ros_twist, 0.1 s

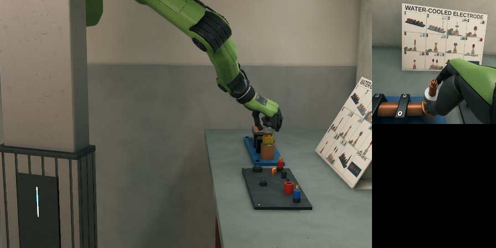R 329 -559 117, 44 -1 -90, 1 -100 2, 24, tips 15 20 125, 15 74 125, 7 43 74, -10 40 66. Base. Camera -1621 -939 560, 92 31 -22, 32 -95 1

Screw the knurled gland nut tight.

twist: {linear: {x: 0.011, y: 0.003, z: -0.009}, angular: {x: -0.05, y: 0.19, z: 1.61}}
gripper: {position: 0.018}
thumb: {thumb_x: 0.003, thumb_y: 0.015, thumb_z: -0.001}
index: {index_x: 0.002, index_y: -0.023, index_z: -0.002}
middle: {middle_x: 0.000, middle_y: 0.000, middle_z: 0.000}
ring: {ring_x: 0.000, ring_y: 0.000, ring_z: 0.000}
cmd_vel: {linear: {x: 0.000, y: 0.000}, angular: {z: 0.00}}
